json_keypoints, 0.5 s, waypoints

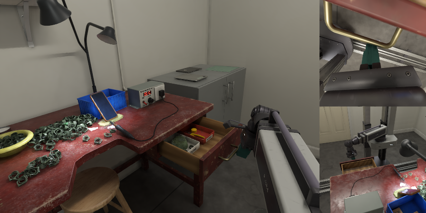R 288 -374 671, 26 14 -95, 47 -88 0, 0. Camera 72 287 1147, 66 -65 -37, -71 -70 -6
{"arm": {"points": [255.9, -390.9, 785.0, 283.0, -365.1, 670.6, 292.3, -382.8, 670.5]}}

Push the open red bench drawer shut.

{"arm": {"points": [374.0, -378.2, 784.6, 409.8, -364.2, 670.4, 411.7, -385.3, 670.4]}}
